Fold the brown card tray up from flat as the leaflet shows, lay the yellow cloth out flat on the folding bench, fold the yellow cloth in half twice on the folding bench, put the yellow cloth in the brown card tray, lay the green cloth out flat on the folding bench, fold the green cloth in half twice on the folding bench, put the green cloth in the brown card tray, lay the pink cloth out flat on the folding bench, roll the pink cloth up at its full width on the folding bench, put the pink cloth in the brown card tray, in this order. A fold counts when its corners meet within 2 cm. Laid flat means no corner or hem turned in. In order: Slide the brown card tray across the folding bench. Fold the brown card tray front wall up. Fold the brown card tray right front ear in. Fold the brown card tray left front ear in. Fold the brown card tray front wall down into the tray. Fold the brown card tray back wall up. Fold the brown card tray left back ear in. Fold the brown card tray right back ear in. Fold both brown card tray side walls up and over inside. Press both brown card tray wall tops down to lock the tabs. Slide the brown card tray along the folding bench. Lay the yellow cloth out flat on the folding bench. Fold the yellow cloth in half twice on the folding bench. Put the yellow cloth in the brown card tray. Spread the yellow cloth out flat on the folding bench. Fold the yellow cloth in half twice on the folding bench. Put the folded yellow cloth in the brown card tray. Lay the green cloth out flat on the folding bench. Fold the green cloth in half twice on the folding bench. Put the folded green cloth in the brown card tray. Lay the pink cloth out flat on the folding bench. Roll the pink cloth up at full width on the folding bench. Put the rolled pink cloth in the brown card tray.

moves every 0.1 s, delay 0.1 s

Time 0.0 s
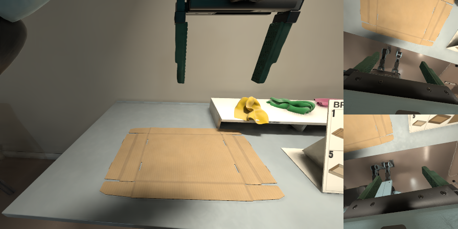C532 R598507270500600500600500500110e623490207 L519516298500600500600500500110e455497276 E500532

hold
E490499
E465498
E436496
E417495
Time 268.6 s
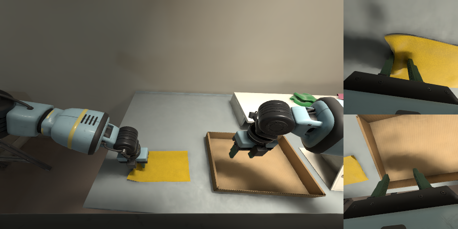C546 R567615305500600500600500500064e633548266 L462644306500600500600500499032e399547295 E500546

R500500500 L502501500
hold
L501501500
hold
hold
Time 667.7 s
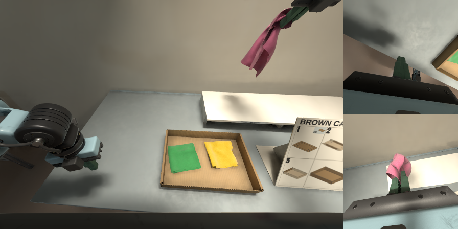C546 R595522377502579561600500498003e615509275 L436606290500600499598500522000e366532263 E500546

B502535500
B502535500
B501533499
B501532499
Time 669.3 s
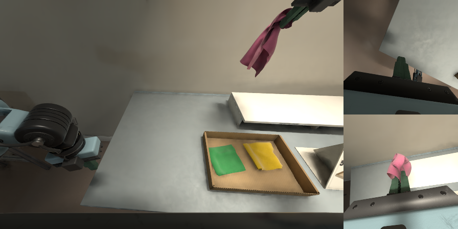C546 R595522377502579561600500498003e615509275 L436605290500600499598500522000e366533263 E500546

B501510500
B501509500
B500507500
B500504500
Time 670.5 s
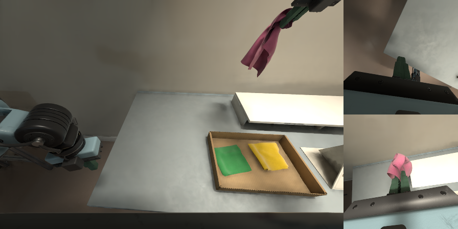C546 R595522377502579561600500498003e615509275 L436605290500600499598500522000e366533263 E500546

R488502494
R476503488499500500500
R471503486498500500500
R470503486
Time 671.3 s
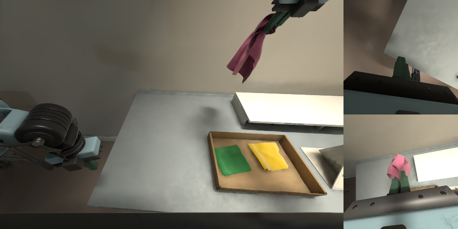C546 R577525368501581559600500498003e614507274 L436606290500600499598500522000e366533263 E500546

R471504485e494495501
R471502485499499500500e494493501
R472505484498499500500e493495502
R472504485e492494502
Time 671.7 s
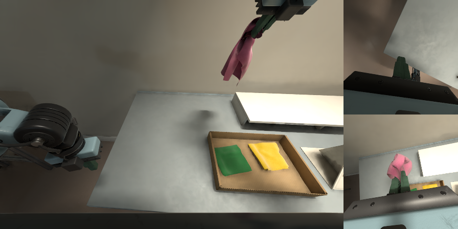C546 R564527362501582557600500498003e612504274 L436606290500600499598500522000e366533263 E500546

R474508487498500500500
R475503489498500500500
R476507490497500500500
R476507490
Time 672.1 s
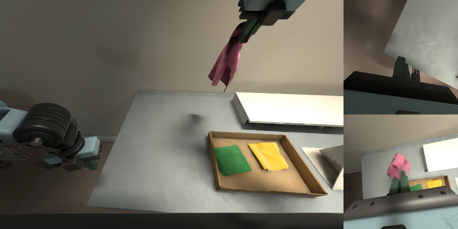C546 R553528355501583555600500498003e608501276 L436605290500600500598500522000e366532263 E500546

R476507489498500500500
R476507489498500500500e487494504
R476507489498500500500e487493504
R476506489498500500500e488495505
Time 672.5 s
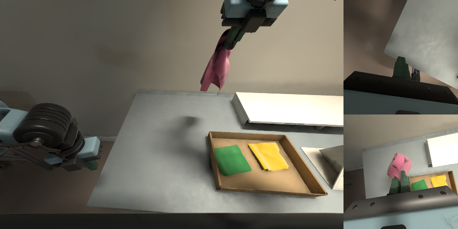C546 R542531351501585553600500498003e603499278 L436605290500600499598500522000e366532263 E500546

R476505490498499501500e487495505
R477508490497499500500
R477506490498500500500
R476506489498500500500
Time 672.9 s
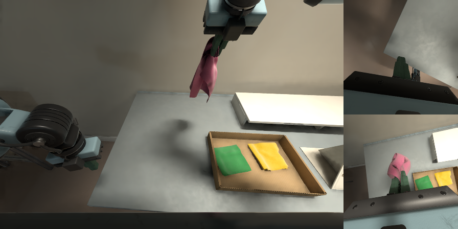C546 R531535346501587550600500499003e597498281 L436606290500600499598500522000e366533263 E500546

R476506489498500500500
R477506489498500500500
R486504493
hold
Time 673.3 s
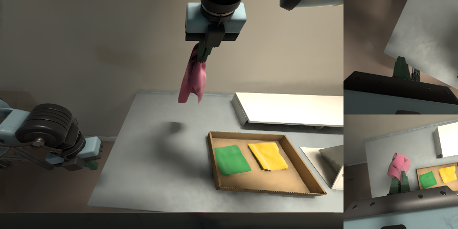C546 R521538342501588547600500499003e590497283 L436606290500600499598500522000e366533263 E500546

hold
hold
hold
hold
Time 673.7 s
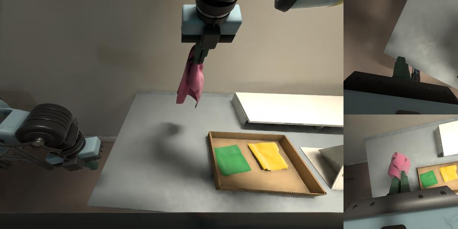C546 R520538341501588547600500499003e589497283 L436606291500600499598500522000e366533263 E500546

hold
hold
hold
hold
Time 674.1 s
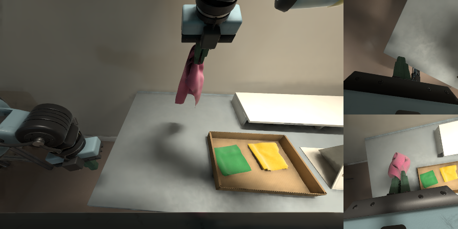C546 R520538341501588547600500499003e589497283 L436606291500600499598500522000e366533263 E500546

hold
hold
hold
hold
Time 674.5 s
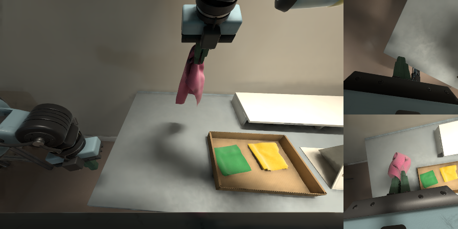C546 R520538341501588547600500499003e589497283 L436606291500600499598500522000e366533263 E500546

hold
hold
hold
hold
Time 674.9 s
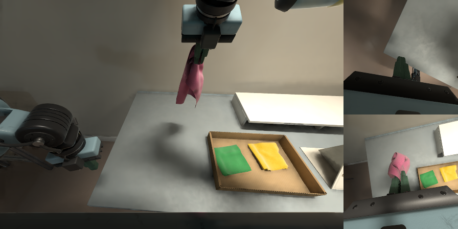C546 R520538341501588547600500499003e589497283 L436606291500600499598500522000e366533263 E500546

hold
hold
hold
hold
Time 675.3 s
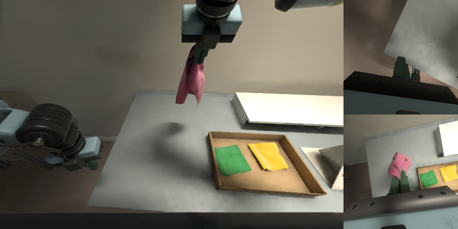C546 R520538341501588547600500499003e589497283 L436606291500600499598500522000e366533263 E500546

hold
hold
hold
hold
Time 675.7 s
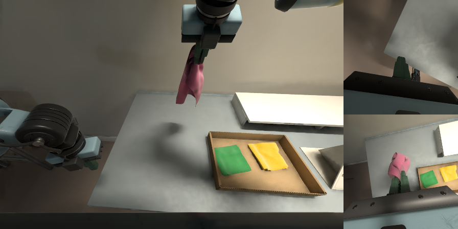C546 R520538341501588547600500499003e589497283 L436606291500600499598500522000e366533263 E500546

hold
hold
hold
hold
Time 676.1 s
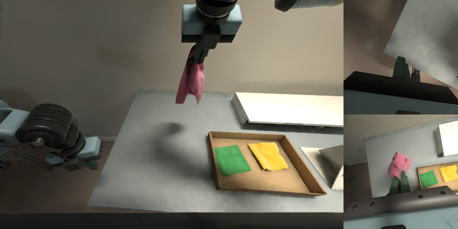C546 R520538341501588547600500499003e589497283 L436606291500600499598500522000e366533263 E500546

hold
hold
hold
hold
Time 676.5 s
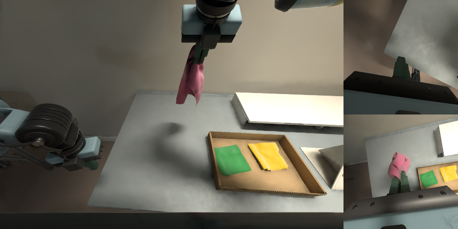C546 R520538341501588547600500499003e589497283 L436606291500600499598500522000e366533263 E500546

L503498505500494495500
L507496510500489490514
R499500500 L508495512500487488507
L508495512500486487500
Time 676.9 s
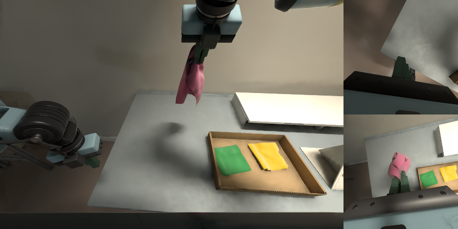C546 R520538341501588547600500499003e589497283 L437605293507600500595493530006e365534261 E500546

L508494512500486487495
L508494512500487488500
L508494512500487488500
L508494513500487488503
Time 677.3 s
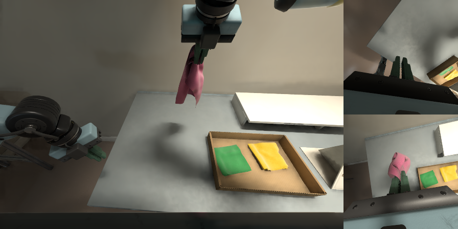C546 R520538341501588547600500499003e589497283 L441602298526597503584476549007e362537256 E500546

L508494513500487488500
L509494513500487488503
L508493513501486488500
L508493513500487487500
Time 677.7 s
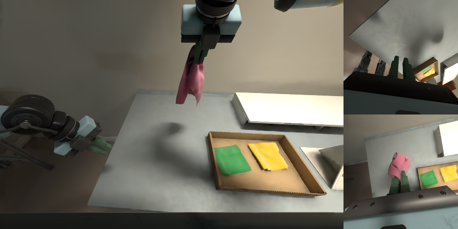C546 R520538341501588547600500499003e589497283 L445599304542590510566462564012e360539253 E500546

L512494513497489487500
L516495514493490486500
L518496514492491486500e504499511
Re500498498 L517497514492491486505
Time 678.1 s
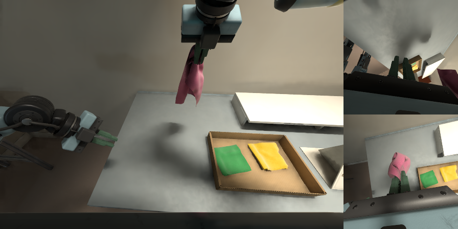C546 R520538341501588547600500499003e589497283 L450597310557581514545455577012e360541253 E500546

L516497514492491486500
L517496514492491486503
L517498514492491486500
L517496515492491486500
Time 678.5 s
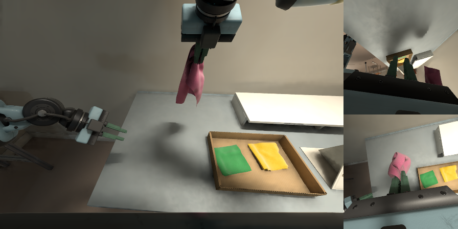C546 R520538341501588547600500499003e589496283 L458595316571569513524458588017e362541258 E500546

L516495515492491486500
L516495514492491486500
L517495514492491486500
L517495515492491486503
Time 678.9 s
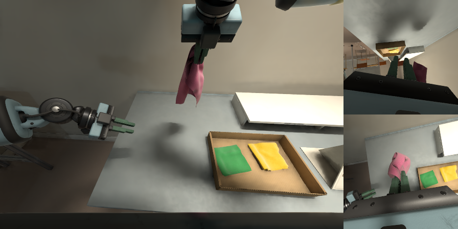C546 R520538341501588547600500499003e589496283 L465593323582555516503467594015e365545263 E500546

L516495515492491486500
L515496515492491486500
L515496515492491485500
L515495516492491486500
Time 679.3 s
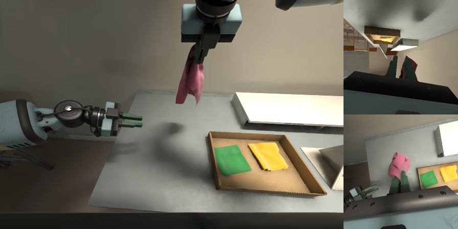C546 R520538341501588547600500499003e589496283 L472591329590539522485481597018e367552267 E500546

L515495515492491486500
L514495514493491487500
L508497508496494492505
L502499503499498497500
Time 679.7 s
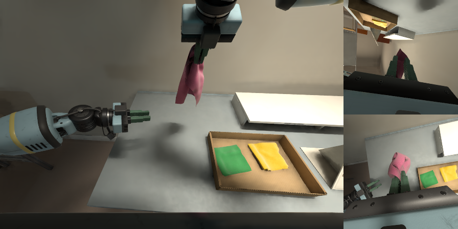C546 R520538341501588547600500499003e589496283 L479589336593523531469498595018e371561270 E500546

L500500500
L500500500500500500497
hold
hold
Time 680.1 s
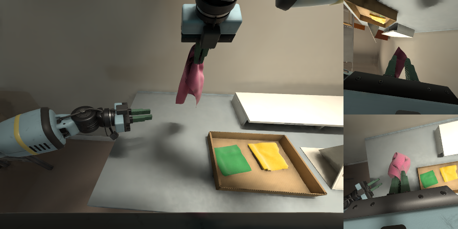C546 R520538341501588547600500499003e589496283 L479589337592520532467500595020e371563270 E500546

hold
L506493500500502500500
L511486500500503500500
L512484499500503500500
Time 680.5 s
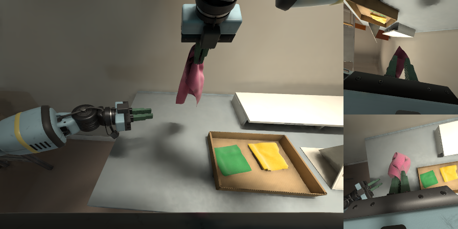C546 R520538341501588547600500499003e589496283 L481587337593520530469500595020e372562271 E500546

L512484499500504500500
L512484499500504500500
L512484499500504500500
L512484499500504500500
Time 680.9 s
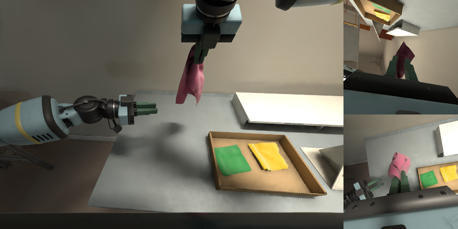C546 R520538341501588547600500499003e589496283 L486580336595520525474500597020e374557275 E500546

L511484499500503500500
L511484500500503500500
L511485500500504500500
L507491500
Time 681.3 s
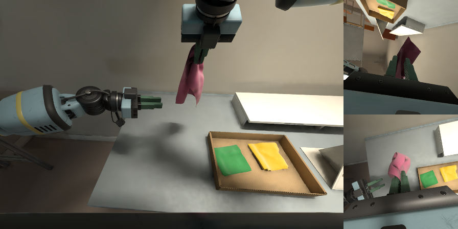C546 R520538341501588547600500499003e589496283 L492573336596520520480500598020e377553279 E500546

hold
hold
hold
hold
hold
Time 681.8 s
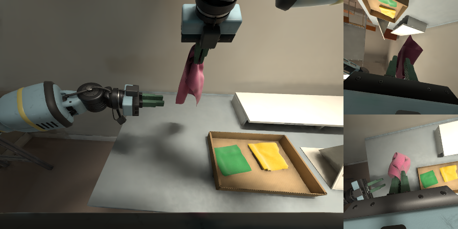C546 R520538341501588547600500499003e589496283 L493571336596520519481500598020e378552280 E500546

hold
hold
L505501501500497501503
L509502501500493501500
L511502501499492501500
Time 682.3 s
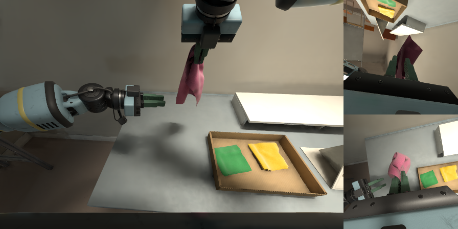C546 R520538341501588547600500499003e589496283 L494571336595521522478500597023e378551281 E500546

L511502501499493502495
L512502501500493502500
L512502502500493501500
L510502502500495501500
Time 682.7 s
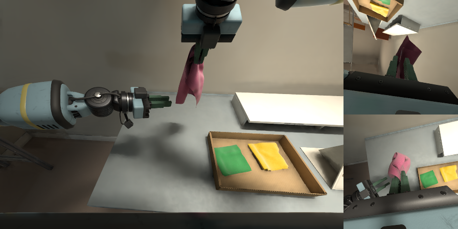C546 R520538341501588547600500499003e589496283 L499572337592523532467500594018e381544284 E500546

L508502503
L508502503
L507502503
L507502503
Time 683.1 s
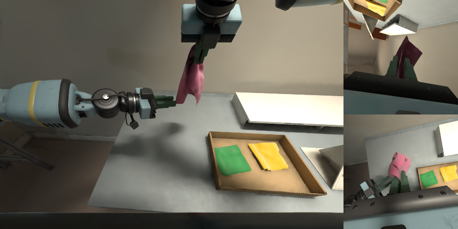C546 R520538341501588547600500499003e589496283 L503573338590524535464499593018e385540287 E500546

L508502503
L508502503
L508502503
L508502503
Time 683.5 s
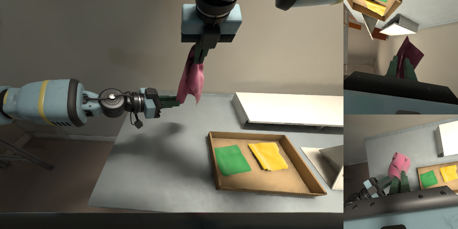C546 R520538341501588547600500499003e589496283 L506574339591524535464500593018e388541289 E500546

L508501503
L505501502
hold
hold
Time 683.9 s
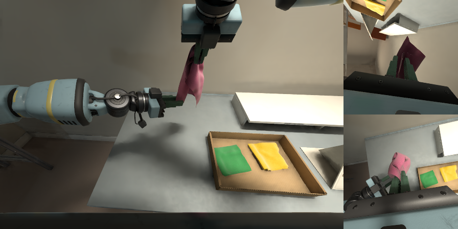C546 R520538341501588547600500499003e589496283 L509575340590524535464500593018e391541291 E500546

hold
L500500499500500500495
hold
hold
hold
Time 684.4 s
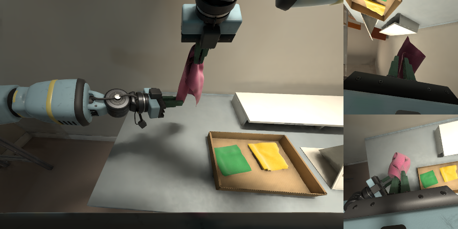C546 R520538341501588547600500499003e589496283 L509575340590524535464500593013e391541291 E500546

L500500501500500500496
hold
hold
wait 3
L500500499500500500503
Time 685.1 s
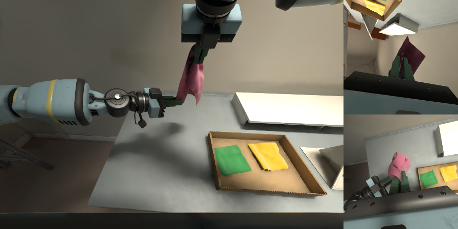C546 R520538341501588547600500499003e589496283 L509575340590524535464500593009e391541291 E500546

L500500500500500500503
L500500500500500500497
hold
hold
